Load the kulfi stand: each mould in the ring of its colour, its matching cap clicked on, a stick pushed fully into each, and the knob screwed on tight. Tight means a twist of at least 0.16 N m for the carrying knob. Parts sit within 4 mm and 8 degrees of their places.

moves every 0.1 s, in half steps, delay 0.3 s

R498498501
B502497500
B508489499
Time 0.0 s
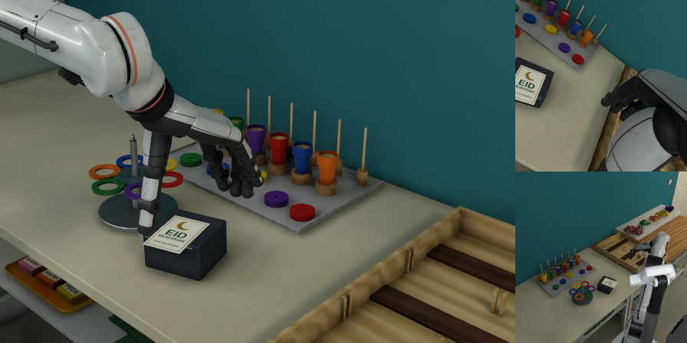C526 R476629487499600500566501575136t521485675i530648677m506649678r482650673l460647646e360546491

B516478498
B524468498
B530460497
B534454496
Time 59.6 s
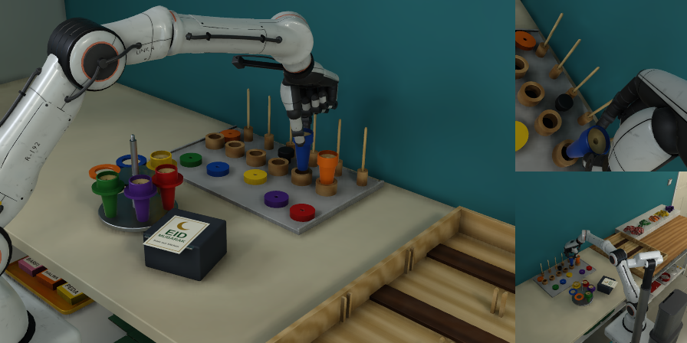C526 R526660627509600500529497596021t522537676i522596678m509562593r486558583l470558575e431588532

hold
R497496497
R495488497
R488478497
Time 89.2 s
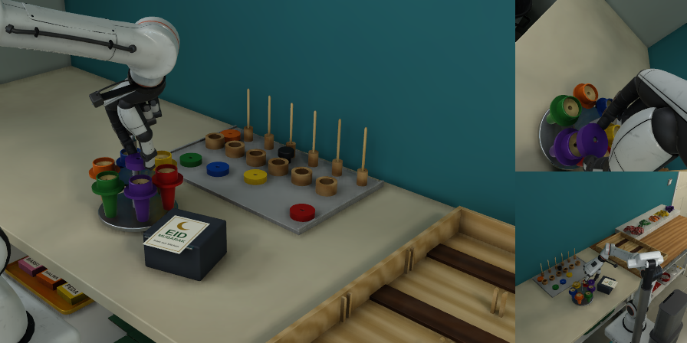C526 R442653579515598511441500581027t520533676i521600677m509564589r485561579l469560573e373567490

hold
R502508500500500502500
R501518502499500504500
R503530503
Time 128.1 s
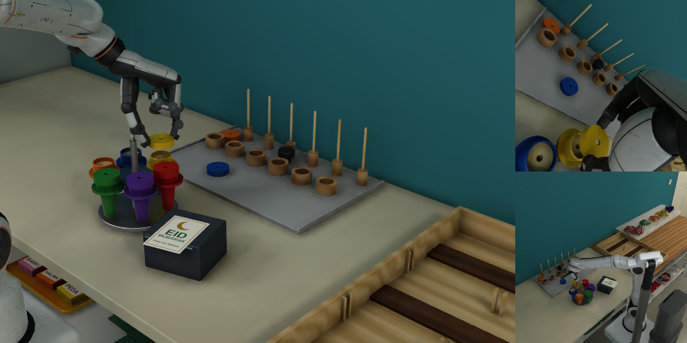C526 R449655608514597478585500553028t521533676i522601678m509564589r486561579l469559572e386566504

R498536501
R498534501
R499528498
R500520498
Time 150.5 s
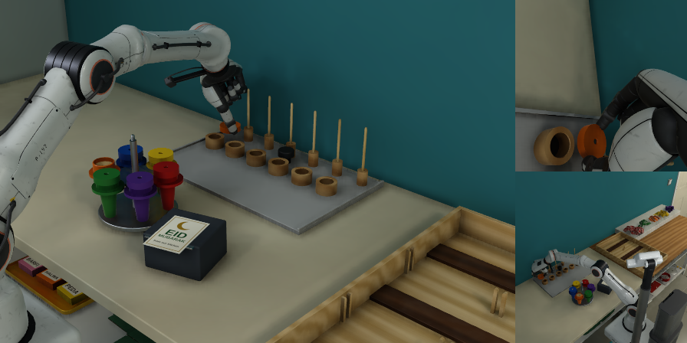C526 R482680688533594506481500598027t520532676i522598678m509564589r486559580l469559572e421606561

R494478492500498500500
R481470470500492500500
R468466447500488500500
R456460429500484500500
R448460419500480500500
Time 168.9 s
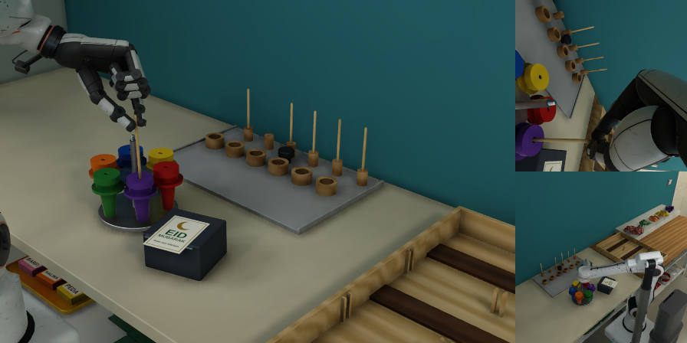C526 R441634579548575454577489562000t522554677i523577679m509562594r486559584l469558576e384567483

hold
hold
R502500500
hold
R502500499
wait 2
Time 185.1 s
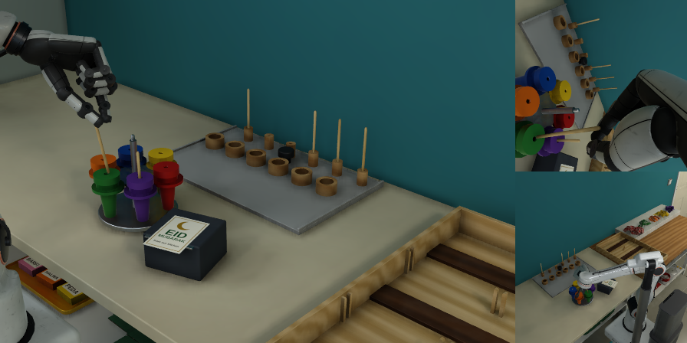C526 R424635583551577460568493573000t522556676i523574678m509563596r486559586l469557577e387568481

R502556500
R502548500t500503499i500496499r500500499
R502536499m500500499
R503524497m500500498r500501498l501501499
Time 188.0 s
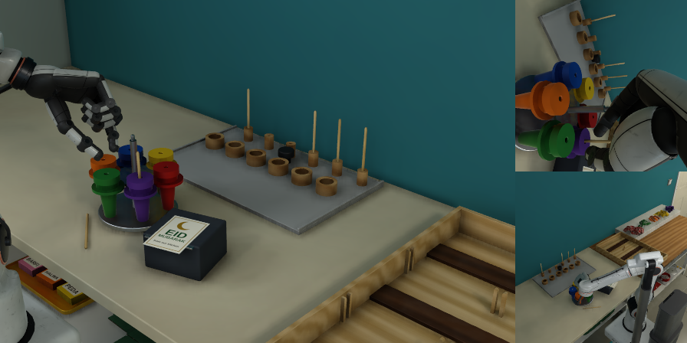C526 R424649583551577461568493573006t521547676i522586678m509562605r486557594l470556585e386567484

R501408496
R500402498
R502396500
R500396498
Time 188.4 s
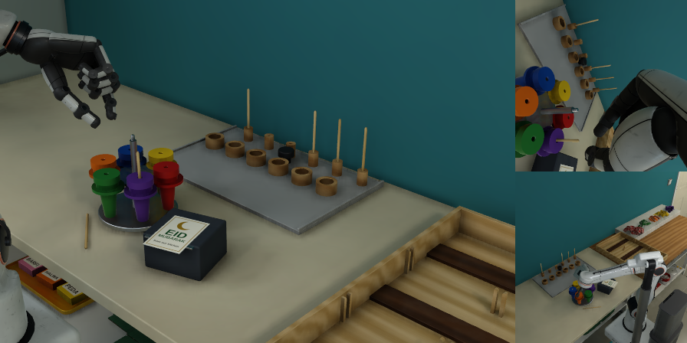C526 R424630583551577461568493573006t521547676i522586678m509562605r486557594l470556585e387568479

R501404496
R501418496
R502434500
R502454500498500500500
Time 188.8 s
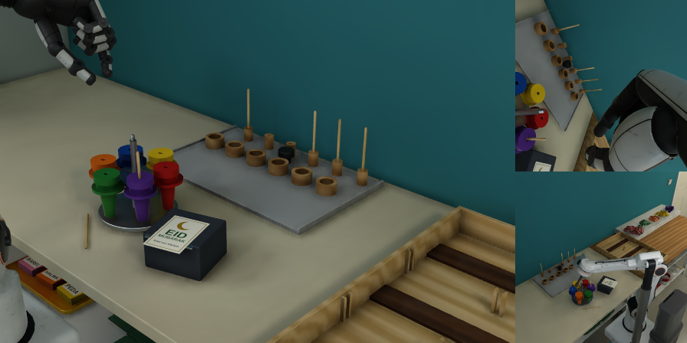C526 R424606583550577461568493573006t521547676i522586678m509562605r486557594l470556585e387568478

R502474500
R502488500
hold
hold
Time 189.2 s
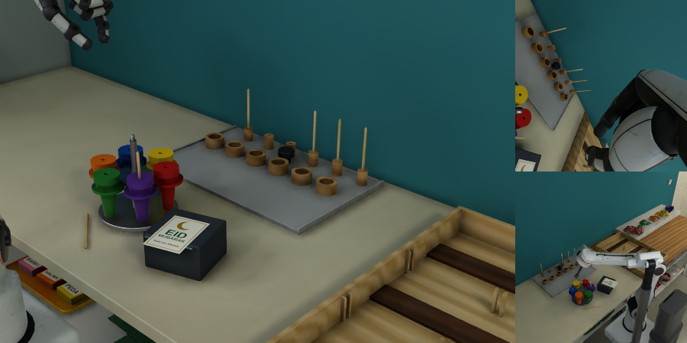C526 R424593583550577461568493573006t521547676i522586678m509562605r486557594l470556585e387568480

hold
B498497500
B490490500
B480480500
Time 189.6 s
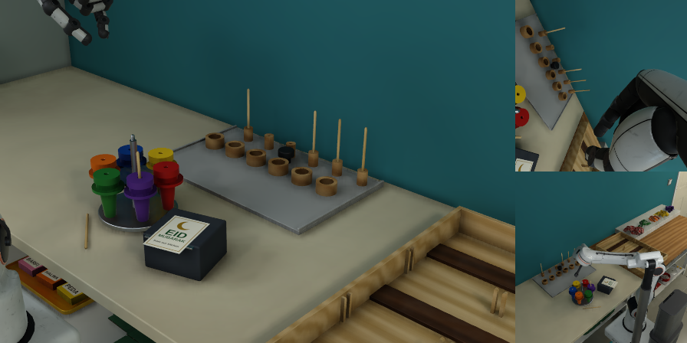C526 R424592583550577461568493573006t521547676i522586678m509562605r486557594l470556585e386568481

B471470500
B465463499
B461459499
B460458500
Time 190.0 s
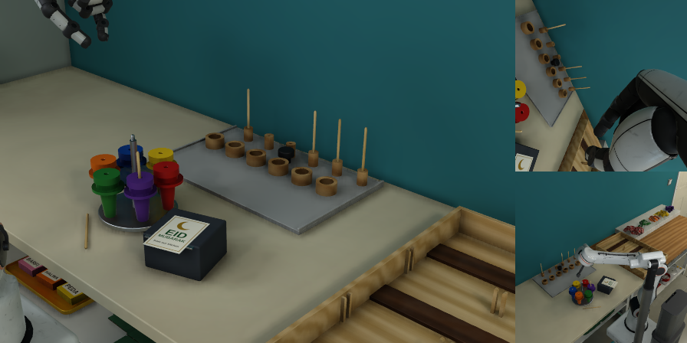C526 R425592575550577460568494573006t521547676i522586678m509562605r486557594l470556585e387568470

B462460500
B467465500
B475474500
B484483500
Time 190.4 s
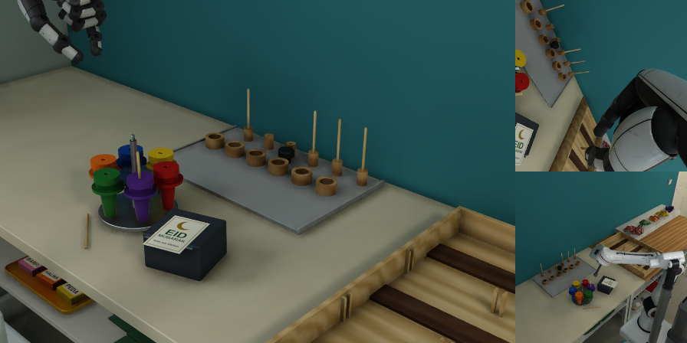C526 R426592553550577460568493573006t521547676i522586678m509562605r486557594l470556585e388568451

hold
hold
hold
hold
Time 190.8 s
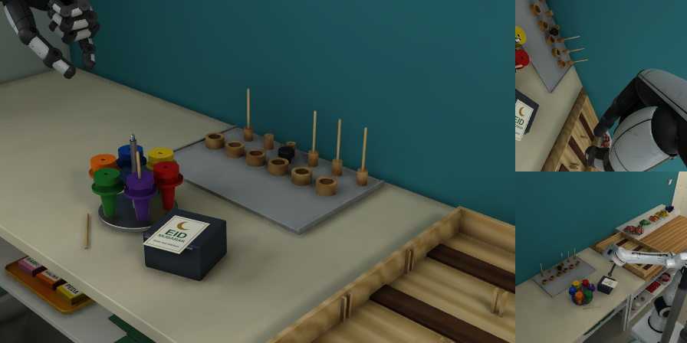C526 R427592535550577461568493573006t521547676i522586678m509562605r486557594l470556585e389568434

R501498496
hold
hold
hold
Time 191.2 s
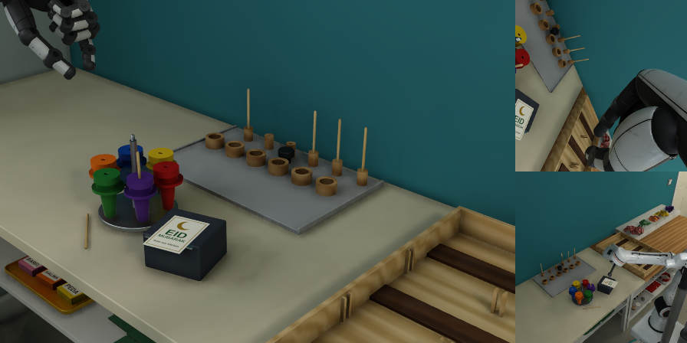C526 R427592536550577460568493573006t521547676i522586678m509562605r486557594l470556585e389568434

R500502498
R500510498e500512500
R502522499e500524500
R502532499e500534500
R502540499e500538500
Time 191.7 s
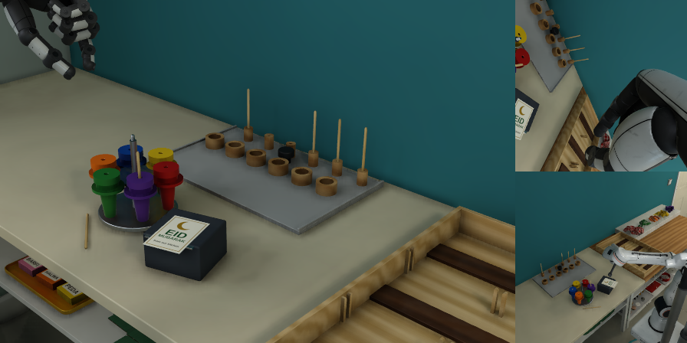C526 R427592536550577461568493573006t521547676i522586678m509562605r486557594l470556585e389568434

R500550498e500542498
R500550498e500542498
R500544498e500542500
R502538499e500540500
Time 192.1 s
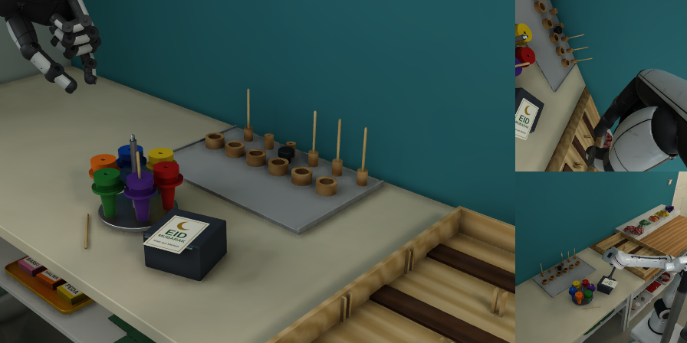C526 R427599536550577460568493573006t521547676i522586678m509562605r486557594l470556585e389574434

R502540499e500540500
R500538498e500540500
R500538498e500540500
R500538500e500540500
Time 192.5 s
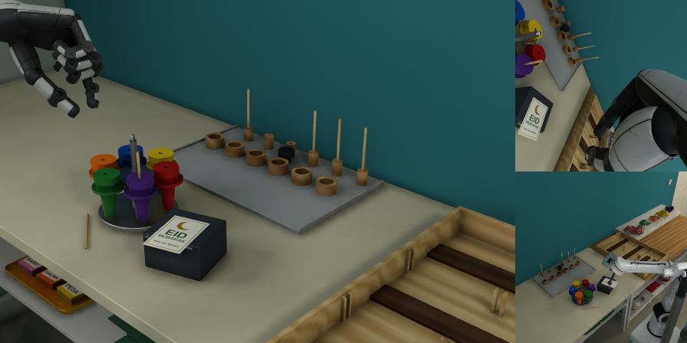C526 R427611536550577461568493573006t521547676i522586678m509562605r486557594l470556585e389586434

R500540500e500540500
R500540498e500540500
R502538499e500540500
R502536499e500540500
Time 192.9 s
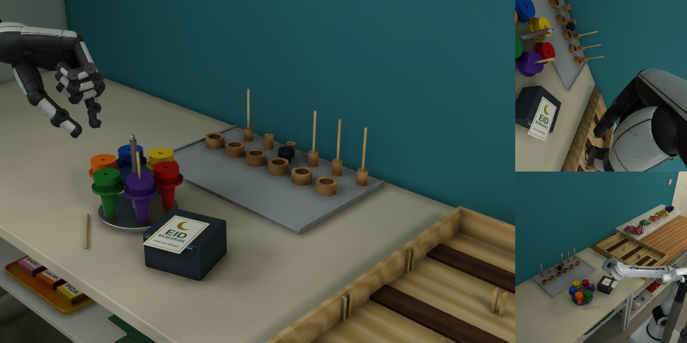C526 R427619536550577461568493573006t521547676i522586678m509562605r486557594l470556585e389594434

R500540498e500540500
R500540498e500540500
R500536498e500540500
R502538499e500540500
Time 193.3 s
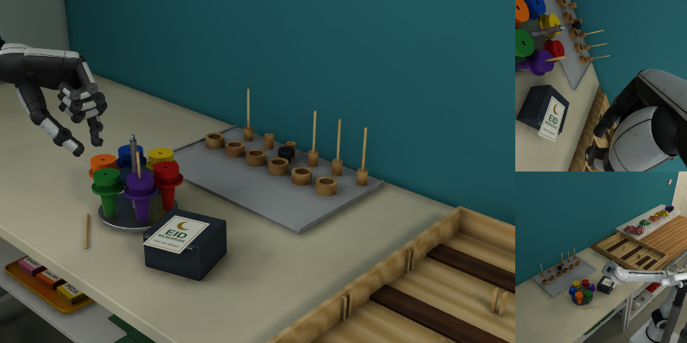C526 R427627536550577461568493573006t521547676i522586678m509562605r486557594l470556585e389601434

R502538499e500540500
R500536498e500540502
R500526500e499540504
R502514500e499526504
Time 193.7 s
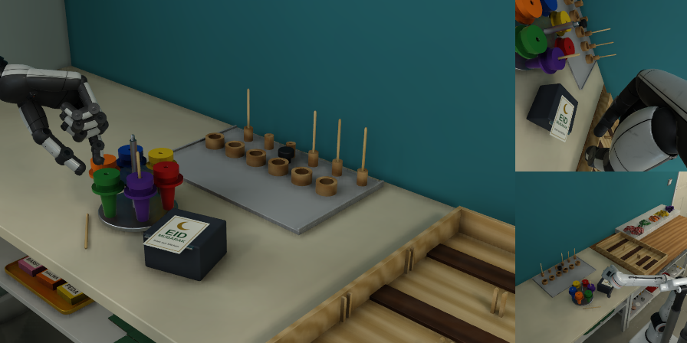C526 R427637536550577461568493573006t521547676i522586678m509562605r486557594l470556585e389612434

hold
R500500498
hold
hold
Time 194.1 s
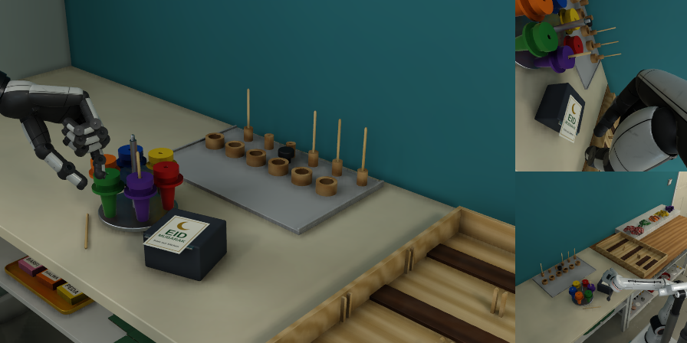C526 R427642536550577460568493573006t521547676i522586678m509562605r486557594l470556585e389618435

hold
Ri500502500
Rt500491503i499513503
Rt499470504i498534504
Rt500454502i498551500
Rt500452497i500545496
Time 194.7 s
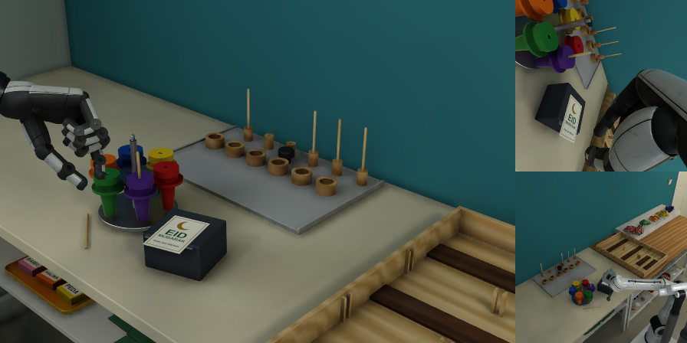C526 R427642536550577461568493573007t521546676i522586678m509562605r486557594l470556585e389618434

Rt501465495i501529494
hold
hold
hold
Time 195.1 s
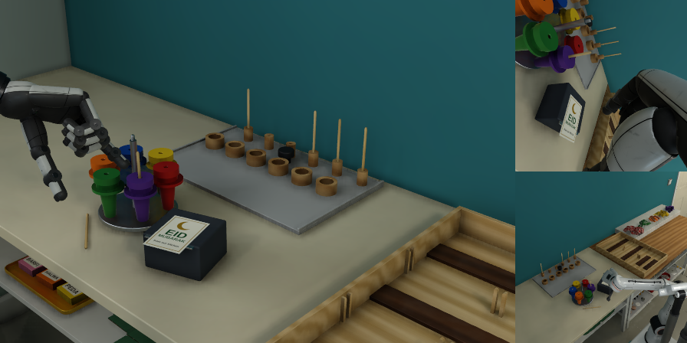C526 R427642536550577461568493573083t521497678i521641679m509562605r486557594l470556585e389618434

R500504500504502501500t500503501i500498500
R499508504507504504500t500509501i500492500
R500514510511506507500t500514501i500491500
R499520514516508510500t500513500i500493499
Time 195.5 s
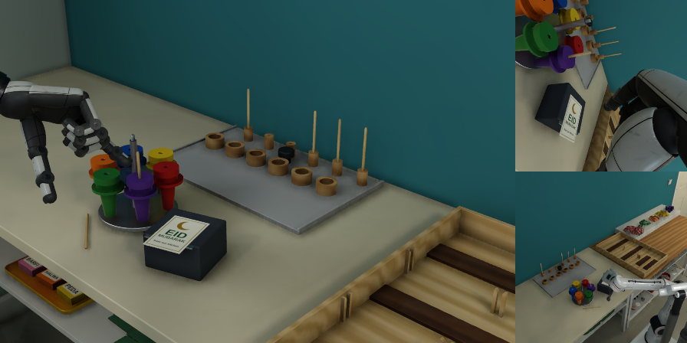C526 R427642536550577461568493573097t522485675i521643678m509562605r486557594l470556585e389618434

R496528517524512512500t500511500i500492499
R495532519527514515500t500512500i500489500
R493534521527516515500t500513500i500489500
R492534523529516516500t500511500i500488500
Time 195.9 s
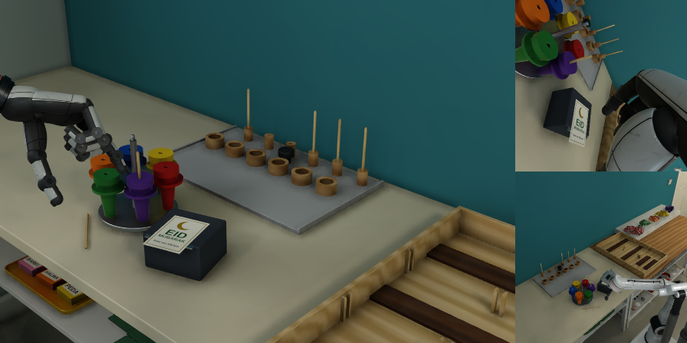C526 R426646539543583466572490568076t522500677i522632678m509562605r486557594l470556585e389618435

R492536525529514516500t500510500i500489497
R492536525529514516500t500509497i500488491
R490536524529514516500t499510491i501488482
R490536522529514516500t500510485i502489482
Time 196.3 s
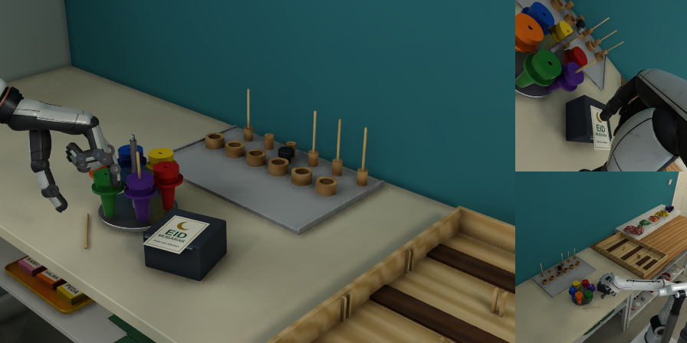C526 R424655545530593480581486556054t522514677i522617678m509562605r486557594l470556585e388618434

R491536520529516516500t501507485i502490488
R491536520529516516500t501503491i502490496
R491536520529514516500t501506492i501490499
R491536520529514516500t501511495i501489500
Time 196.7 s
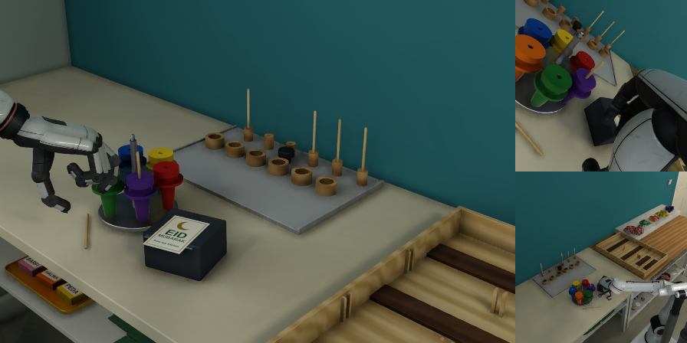C526 R421664551517598498589485543032t522528665i523601659m509562605r486557594l470556585e388618432

R491536520529516516500i500495500
R491538520529516516500t501508499i500496500
R496536517526512513500t501506500
R499534514520510509500t500498499
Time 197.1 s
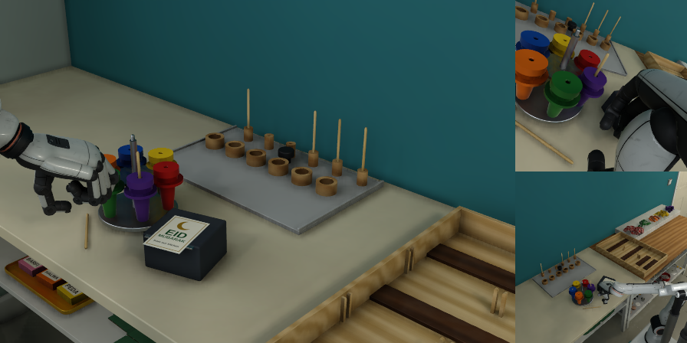C526 R418673557505598520595489528015t523538655i525588657m509562605r486557594l470556585e388619428

R500530508513506507500t500499499i501496499m500500498r500500498l500500498
R500524502t500501500i500499500m500500501r500501500l500499500
R500512498t500506501r500500501
Rt501507500r500500501l500500501
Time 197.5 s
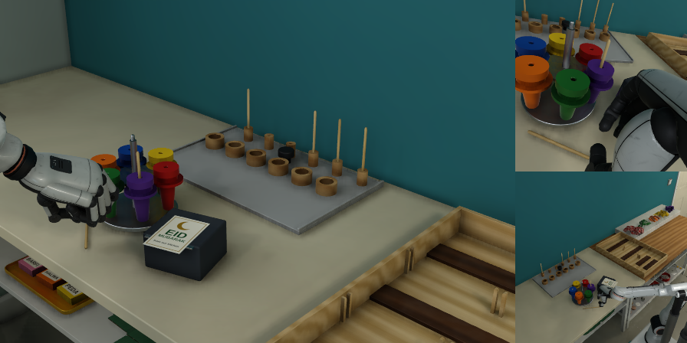C526 R416681562500594535598493519012t524540654i525586657m509561604r486557594l470556584e388619427

Rt500502499i500498499m500501500
Rt501501498i501496498m500500496r500500496l501501497
R502500499t500499500i500499499m500501500r500500499l501500500
R502508499t500502500i500498499m500500499r500500499l500500499
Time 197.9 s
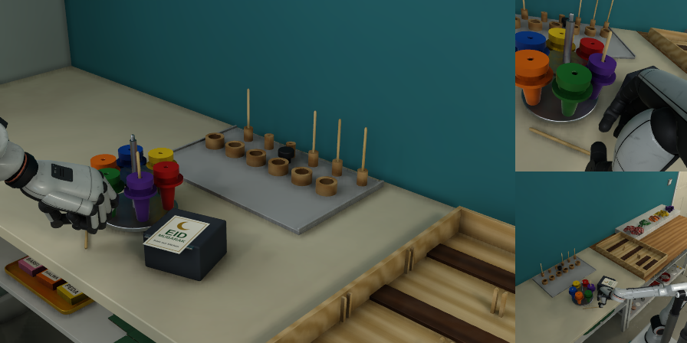C526 R416683561499594535598494519006t524546655i525586657m509561605r486557594l470555585e387619426

R500518498t500502501i500502501m500500503r500500502l500500502
R500534500i500501501l500500501
R500546500
R500546498
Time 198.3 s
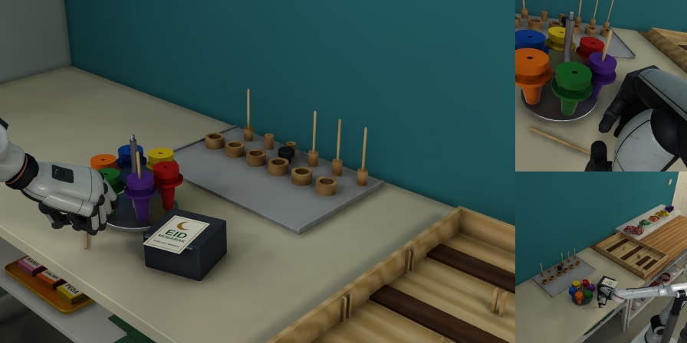C526 R416684561499594535598493519005t525547654i525584656m509562604r486557592l470556583e387619426

R499540496
R499526498
R498516500
hold
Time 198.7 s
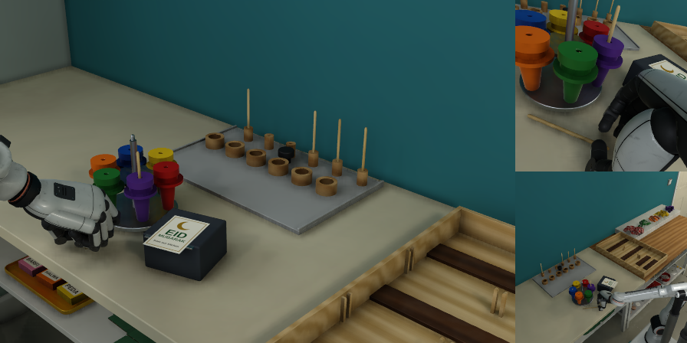C526 R416694561500594535598493519004t525548654i526585657m509561606r486557594l470556584e387619428

hold
Rt499498502
hold
Rt499500502i500497500
Rt499503501i500495500
Rt499504501i500495500
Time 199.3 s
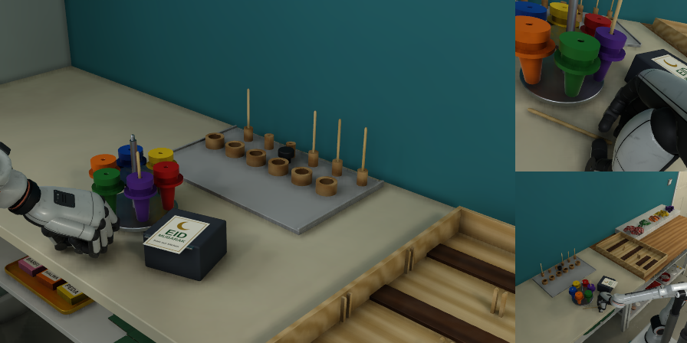C526 R416696561499594535598494519003t525549654i526585657m509561606r486557594l470556584e388619428

Ri501495500
Rt500503501i501495500
Ri501494500
Rt499503501i500495500
Rt499503500
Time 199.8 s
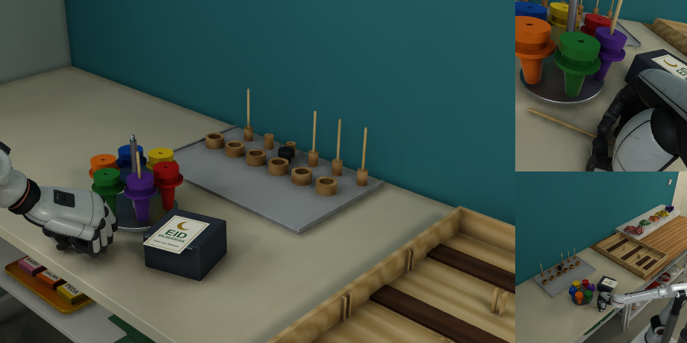C526 R416696561499594535598494519000t525553654i526580657m509561606r486557594l470556584e388619428

Rt499499500i500499499
Rt500501499i501497498m500500498r500500498l500500499
Rt500502498i501496497m500499495r500500496l501500496
Rr500500496l501501496
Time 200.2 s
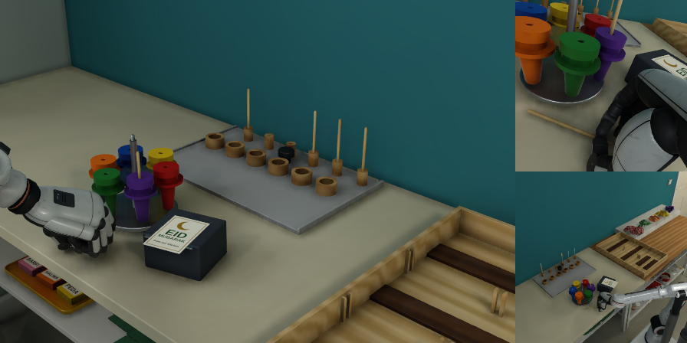C526 R416696561499594535598494519000t525555655i526575658m509561606r486557594l470556584e388619428

Rm500500495r500500496l501501496
Rm500500495r500500496l501501496
Rr500500496
Rm500500496r500501496l500501497
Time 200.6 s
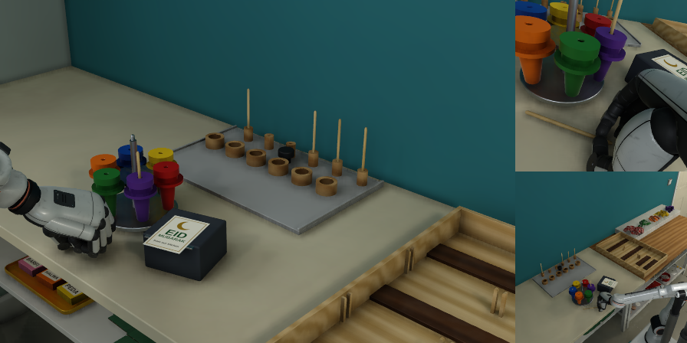C526 R416696561499594535598494519000t525554654i527575657m509561602r486557590l470556581e388619428

Rm500500496r500501496l500501497
hold
Rm500501497r499501498l500501498
Rm500502498r499502498
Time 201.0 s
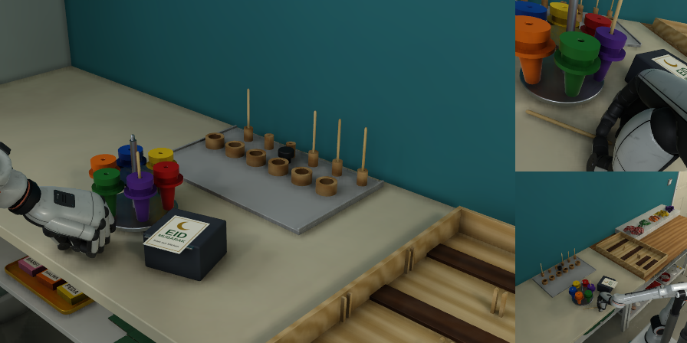C526 R416696561499594535598493519000t525554654i527575657m509561596r486557586l470557577e388619428

R500500498
R500494498
R500488498
R500482500t500502499i500498499m500500501r500501500
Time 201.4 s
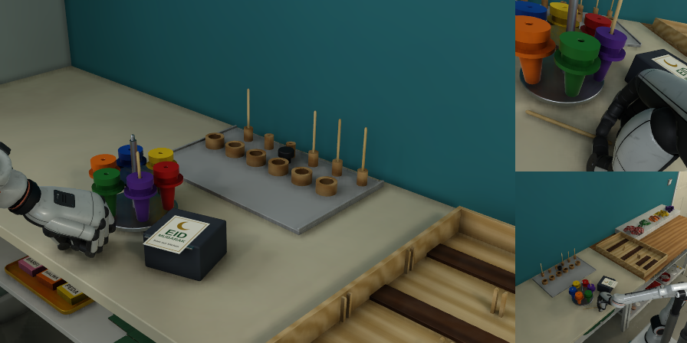C526 R416696561499594535598493519000t525554654i527575657m510563592r486559582l469559574e388619428

R500480500t500502500m500500502r500500502l501499502
R502480500m500499503r500500503
R502480499m499500503r500499503l501499503
R500478498t500502499m499500503
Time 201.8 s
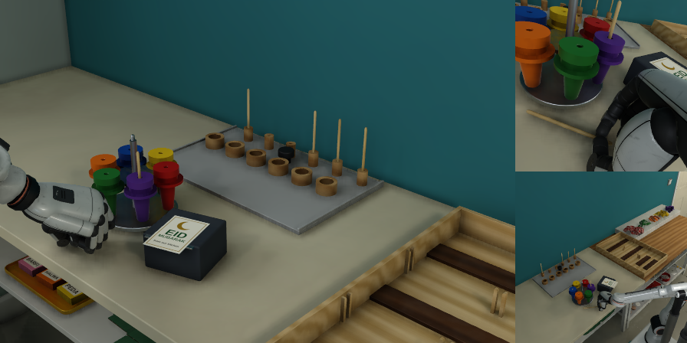C526 R416693561500594535598493519000t525554654i527575656m510563592r486560582l469559574e388619428

R498466500
R500456500
R500460500
R502472499
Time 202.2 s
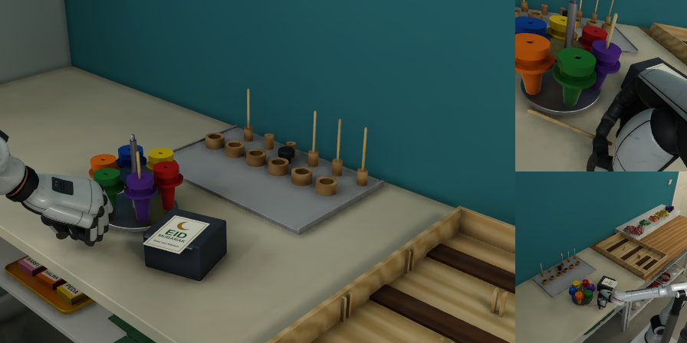C526 R416687561500594535598493519000t525555654i526575657m509562596r486559585l470557577e388619427

R502486499
hold
hold
R500488500
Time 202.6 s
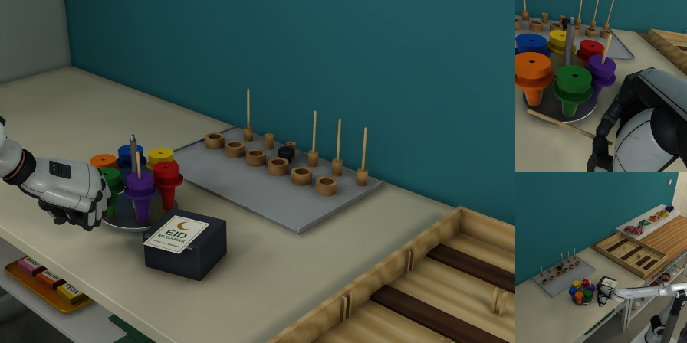C526 R416681561500594535598493519000t525555654i526575657m509562596r486559585l470557577e388619426

R500478500499498498500
R503472503494492490500
R506470508491486485500
R505468512488482481500
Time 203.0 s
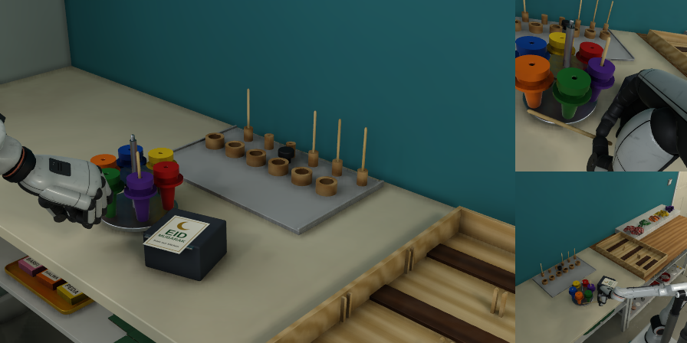C526 R416679561500594534598493520000t525555654i526575657m509562596r486559585l470557577e388619426

R505466512485480476500
R503468513485478476500
R502470515485478476500i500498500
R502468515485478476500t500503498
